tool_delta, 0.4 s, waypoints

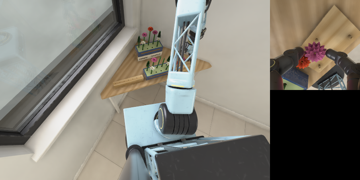R 458 798 715, 2 100 -1, 81 -2 -59, 46, tips 0 -36 176, 30 108 170, 0 33 178, -30 106 171. Camera 1667, 0 90 43, 100 0 0

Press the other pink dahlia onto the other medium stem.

R455449429500500505485t500511498i500496502m500485496r500491505
